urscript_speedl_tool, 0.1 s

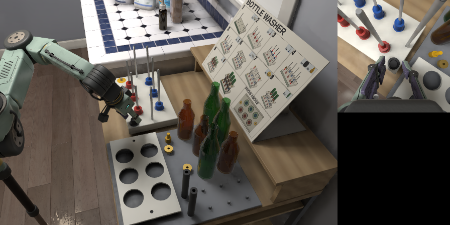R -127 701 694, 26 91 33, 77 2 -64, 42. Base. Camera 1582, 0 70 71, 100 -1 0

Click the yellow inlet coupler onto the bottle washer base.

speedl(in_tool([0.040, 0.109, -0.084, -0.07, -0.24, 0.21]), a=5)
rq_move(190)
set_base([0.000, 0.000, 0.00])
